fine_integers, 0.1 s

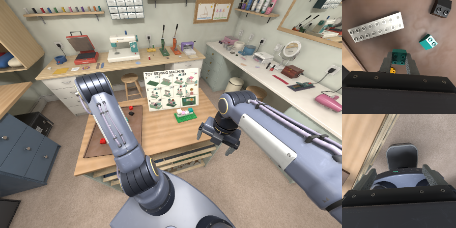R 307 28 262, 0 0 -100, 0 -100 0, 110. L 223 684 63, 0 0 -100, 33 -94 0, 30. Base. Camera 36 47 691, 54 37 -75, 57 -82 0
30728,2845,26247,31398,3,-33,11000,22294,68447,6347,30954,5248,-34,3029,0,0,0

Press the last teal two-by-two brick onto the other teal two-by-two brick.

30718,2835,26249,31401,3,-51,11000,22287,68403,7683,30932,5243,-56,29,3,2,-2
